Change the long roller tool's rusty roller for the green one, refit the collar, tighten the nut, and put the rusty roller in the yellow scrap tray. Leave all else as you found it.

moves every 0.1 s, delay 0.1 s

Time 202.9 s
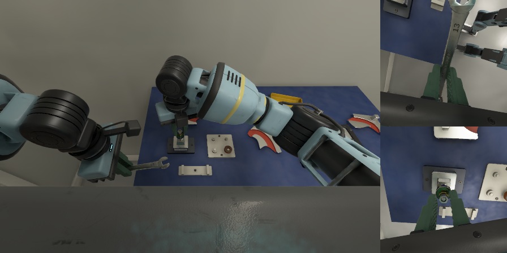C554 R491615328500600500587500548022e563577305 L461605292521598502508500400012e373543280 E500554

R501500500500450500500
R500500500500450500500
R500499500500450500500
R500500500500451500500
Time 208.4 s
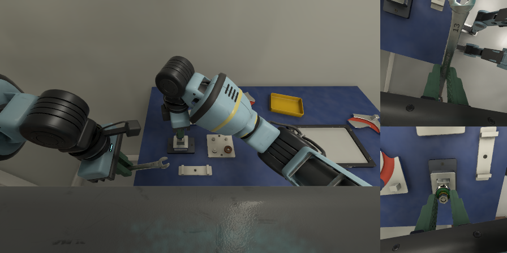C554 R492615328500600500526500404022e557589298 L461605292521598502508500400012e373543280 E500554

R500500500500452500500
R500500500500451500500
R499500500500450500500
R499499500500450500500
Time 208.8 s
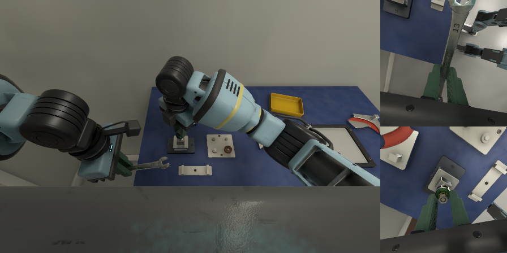C554 R492615328500600501584500445022e560583302 L461605292521598502508500400012e373543280 E500554

R501500500499451500500
R501500501499451500500
R500500501500450500500
R499500500500450500500
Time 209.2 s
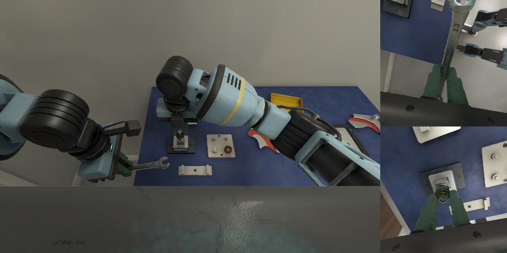C554 R492615328500600500597500526022e563578304 L461605292521598502508500400012e373543281 E500554

R500500500500451500500
R501500500500451500500
R500500500500450500500
R500499500500450500500
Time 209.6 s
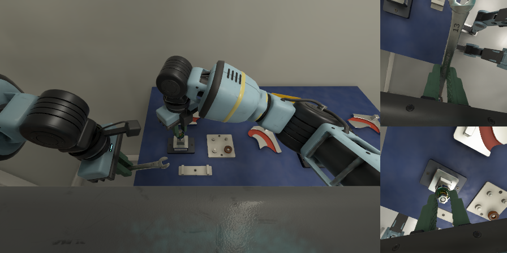C554 R492615328500600500561500579022e564574306 L461605292521598502508500400012e373543281 E500554

R500499500500451500500
R500500499500450500500
R500500500500460500500
R500500500500479500500
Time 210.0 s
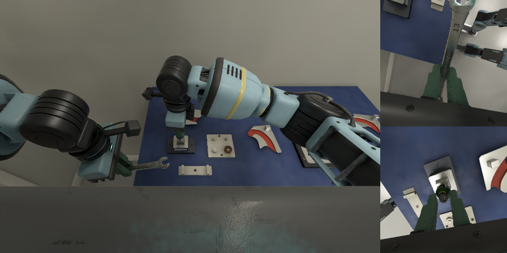C554 R492615328500600500487500599022e565570307 L461605292521598502508500400012e373543280 E500554

hold
R500500500
hold
hold
R500500500500500500494
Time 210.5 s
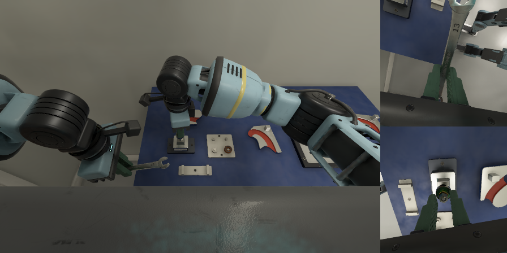C554 R492615328500600500482500598022e565570308 L461605292521598502508500400012e373543280 E500554

hold
hold
R500500500500501500494
hold
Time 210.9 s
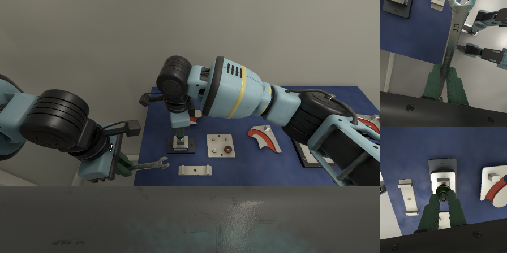C554 R492615328500600500482500598013e565570308 L461605292521598502508500400012e373543280 E500554

R500500500500500500496
hold
R500500500500500500496
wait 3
R500500500500506500500
R500500500500516500500
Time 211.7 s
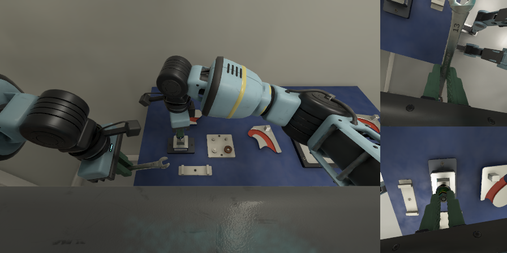C554 R492615328500600500489500599013e565570307 L461605292521598502508500400012e373543280 E500554

R500500500500515500500
R500500500500507500500
hold
hold
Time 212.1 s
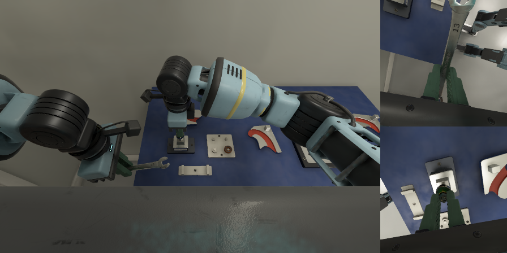C554 R492615328500600500499500600013e565571307 L461605292521598502508500400012e373543280 E500554

R500500500500500500514
R500500500500500500509
hold
hold
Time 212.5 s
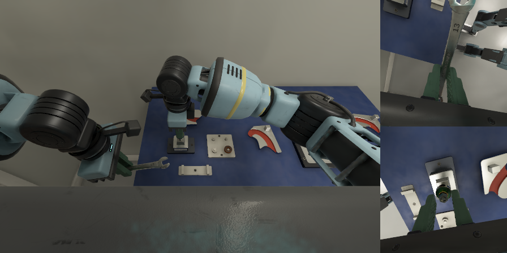C554 R492615328500600500499500600022e565571307 L461605292521598502508500400012e373543280 E500554

hold
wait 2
R500500500500500500494
hold
R500500500500500500494
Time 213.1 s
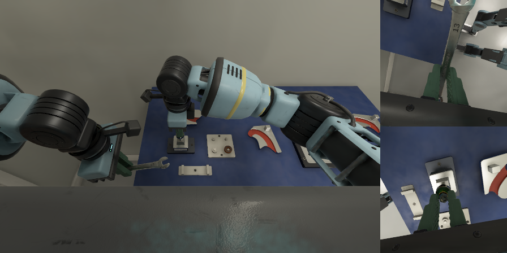C554 R492615328500600500499500600016e565571307 L461605292521598502508500400012e373543280 E500554

hold
R500500500500500500496
hold
R500500500500500500496
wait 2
R500500500500503500500
R500500500500509500500
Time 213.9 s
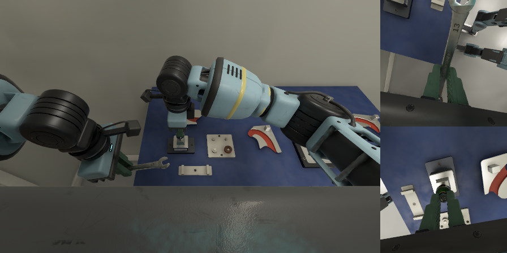C554 R492615328500600500503500600013e565571307 L461605292521598502508500400012e373543281 E500554

R500500500500513500500
R500500500500515500500
R500500500500516500500
R500500500500516500500
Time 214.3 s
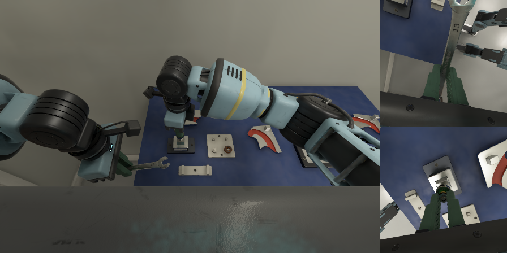C554 R492615328500600500523500597013e565573307 L461605292521598502508500400012e373543280 E500554

R500500500500515500500
R500500500500515500500
R500500500500515500500
R500500500500515500500
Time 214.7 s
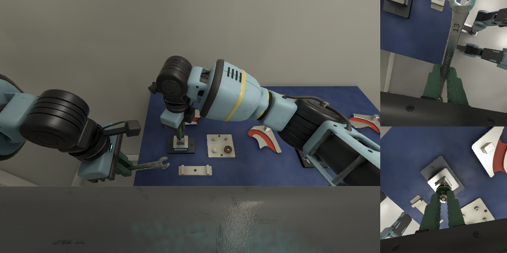C554 R492615328500600500547500588013e564574306 L461605292521598502508500400012e373543280 E500554

R500500500500515500500
R500500500500515500500
R500500500500515500500
R500500500500515500500
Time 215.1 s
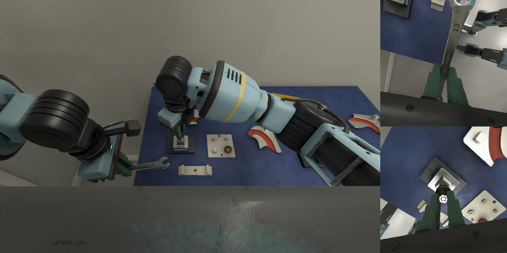C554 R492615328500600500566500575013e564576305 L461605292521598502508500400012e373543280 E500554

R500500500500516500500
R500500500500516500500
R500500500500515500500
R500500500500515500500
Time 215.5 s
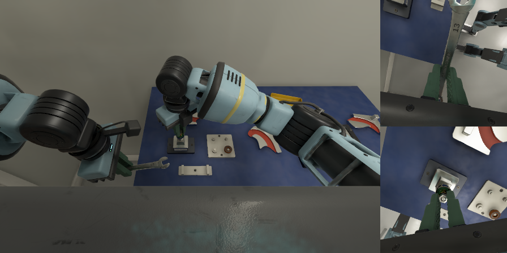C554 R492615328500600500580500560013e563578305 L461605292521598502508500400012e373543281 E500554

R500500500500512500500
R500500500500506500500
hold
hold
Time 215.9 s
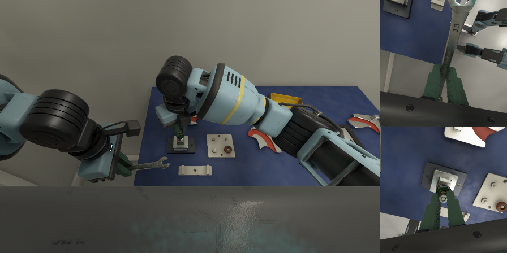C554 R492615328500600500586500551013e562579304 L461605292521598502508500400012e373543280 E500554

R500500500500507500500
R500500500500522500500
R500500500500533500500
R500500501500537500500
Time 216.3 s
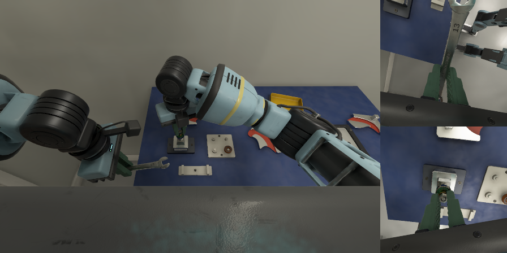C554 R492615328500600500597500524013e561581303 L461605292521598502508500400012e373543281 E500554

R500500500500538500500
R500500500501538500500
R500500500501537500500
R500500500500537500500
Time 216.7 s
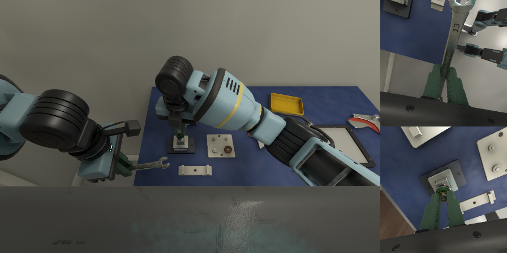C554 R492615328500600500592500461013e559585300 L461605292521598502508500400012e373543280 E500554

R500500500500538500500
R500500500500538500500
R500500500500537500500
R500500500500537500500
